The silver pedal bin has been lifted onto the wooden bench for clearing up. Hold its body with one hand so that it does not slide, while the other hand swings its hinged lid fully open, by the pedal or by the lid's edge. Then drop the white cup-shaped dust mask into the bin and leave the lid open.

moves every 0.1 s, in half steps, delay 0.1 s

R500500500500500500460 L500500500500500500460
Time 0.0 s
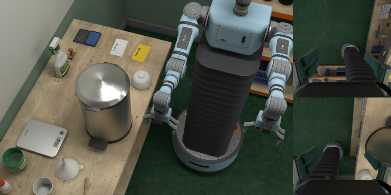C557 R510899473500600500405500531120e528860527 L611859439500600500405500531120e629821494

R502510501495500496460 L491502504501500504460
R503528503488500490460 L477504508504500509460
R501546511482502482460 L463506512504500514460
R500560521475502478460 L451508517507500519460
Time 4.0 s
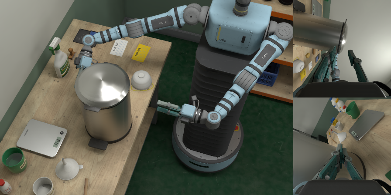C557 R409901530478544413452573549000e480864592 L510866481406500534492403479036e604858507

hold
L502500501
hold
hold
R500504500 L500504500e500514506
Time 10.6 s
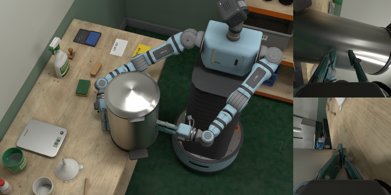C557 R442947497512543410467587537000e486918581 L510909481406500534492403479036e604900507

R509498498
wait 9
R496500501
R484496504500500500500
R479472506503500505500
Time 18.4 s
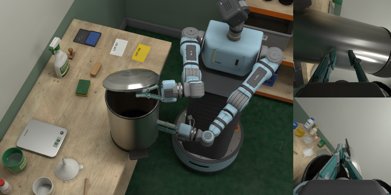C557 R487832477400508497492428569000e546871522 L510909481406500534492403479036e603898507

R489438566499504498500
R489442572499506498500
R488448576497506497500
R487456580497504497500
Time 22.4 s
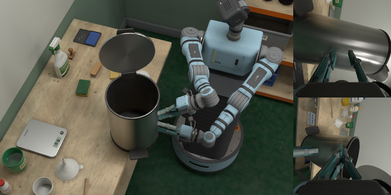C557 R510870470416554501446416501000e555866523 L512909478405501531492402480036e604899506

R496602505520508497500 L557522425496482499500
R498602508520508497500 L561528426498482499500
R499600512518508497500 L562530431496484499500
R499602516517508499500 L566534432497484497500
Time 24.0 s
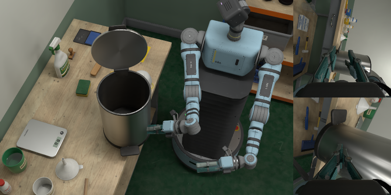C557 R496922482417551522445418482000e550913526 L557933438401512494489402482036e632917498

R470500510 L498500499
R483500508500500500500
R488500505 L498500501
hold
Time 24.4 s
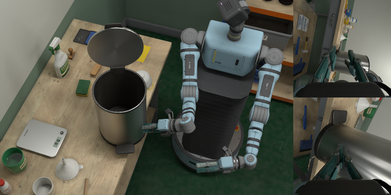C557 R493922484417551522445418482000e548914527 L557933438401512494489402482036e632917498

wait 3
L495498503
L494498505
hold
hold
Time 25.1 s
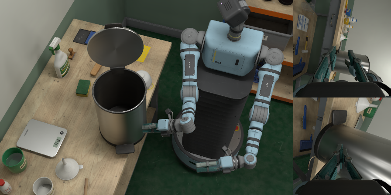C557 R493922484417551522445418482000e548914527 L557933438401512494489402482036e632917498

hold
R478500504
R461500505
R446500507
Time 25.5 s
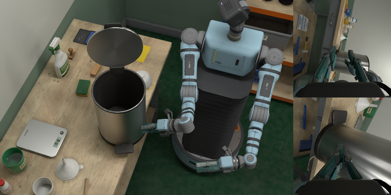C557 R490922484417551522445418482000e547914527 L557933438401512494490402482036e632917498

R441500508
R440500505
R440498505
R446498505
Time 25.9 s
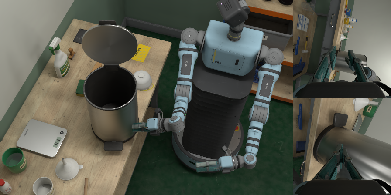C557 R477922485417551522445419482000e538913528 L557933438401512494489402482036e632917498

R453498505
R465498506
R476498503
R492498498
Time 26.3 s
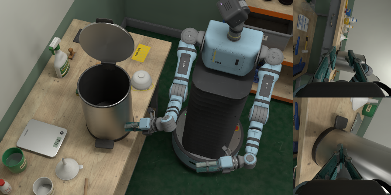C557 R471922486417551522445418482000e534912528 L557933438401512494489402482036e632917498

R509498492
R531498492
R547498495
R534500499
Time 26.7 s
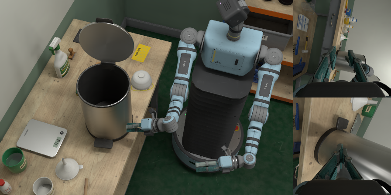C557 R474922484417551522445418482000e535911527 L556933438401512494489402482036e632917498

hold
R500500500
hold
hold
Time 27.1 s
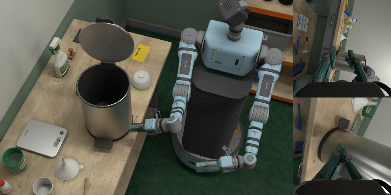C557 R477922484417551522445418482000e538912527 L557933438401512494489402482036e632917498

hold
hold
R502498501
R502498501
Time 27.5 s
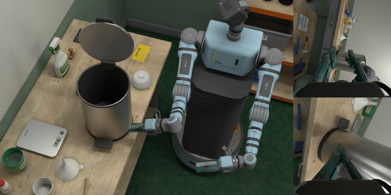C557 R477922484417551522445418482000e538912527 L557933438401512494489402482036e632917498

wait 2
L500498500
R502494501e500494500 L500494500e500492500
R500484500e500482500 L500484500e500482500
R500472500e500470500 L500472500e500472500
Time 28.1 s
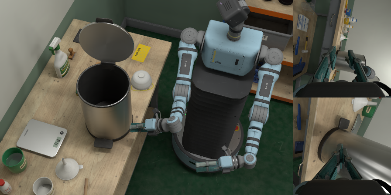C557 R478922484417551522445418482000e538912527 L557933438401512494489402482036e632917498

R500462500e500464500 L499462502e499466502
R502452501e501458498 L501452502e501466502
R501450502e501456498 L501450502e501466502
R499456502e500458500 L500456500e500460500
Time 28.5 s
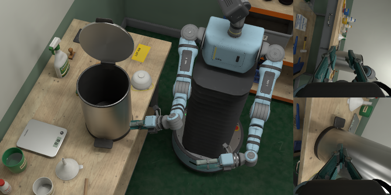C557 R478913484417551522445418482000e538904527 L557924438401512494489402482036e632910498

R500462500e500460500 L500462500e500460500
R500464500e500462500 L500462500e500462500
R500462500e500462500 L500460500e500462500
R500462500e500462500 L499462502e500462500
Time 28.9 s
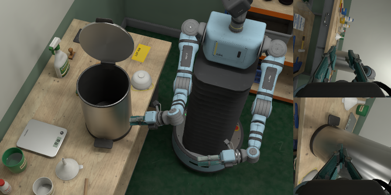C557 R478904484417551522445418482000e538895527 L557915438401512494489402482036e632901498

R500460500e500460500 L501460502e500462500
R500460500e500460500 L502460501e500458500
R499462502e500460500 L500462500e500458500
R499462502e500462500 L500460500e500460500
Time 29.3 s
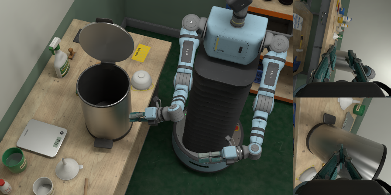C557 R478894484417551522445418482000e538884527 L557905438401512494489402482036e632891498

R500460500e500462500 L500460500e500462500
R500464500e500464500 L500466500e500464500
R502468501e502466501 L499468502e500464500
R502464501e502462501 L499464502e499462502
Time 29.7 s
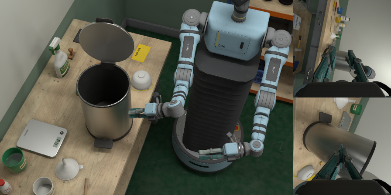C557 R478887484417551522445418482000e538878527 L557898438401512494489402482036e632884498

R500460500e500460500 L502460501e500460500
R499464502e500462500 L502464501e500460500
R499472502e501466502 L500472500e500458500
R500482500e501476502 L499482502e498466499
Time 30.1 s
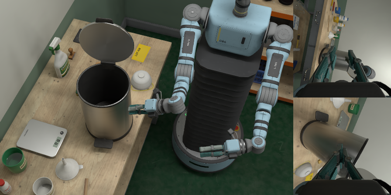C557 R478879484417551522445418482000e538869527 L557890438401512494489402482036e632876498

hold
hold
hold
hold
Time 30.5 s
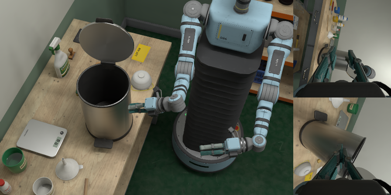C557 R478877484417551522445418482000e538866527 L557888438401512494489402482036e632872498

hold
R515522506497500495540 L500498500500500500540
R532548513493502488540 L500498500500500500540
R539568522490504483540 L500498500500500500540
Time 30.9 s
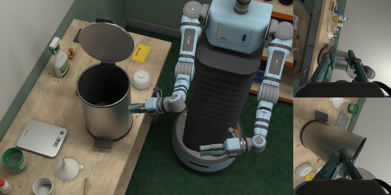C557 R479879484418552521444419482002e539868528 L557888438401512494489402482036e632872498

R544582529489504480540 L500498500500500500540
R545590538490504478540 L500498500500500500540
R542592543488506476540 L500498500500500500538
R537592550489508474540
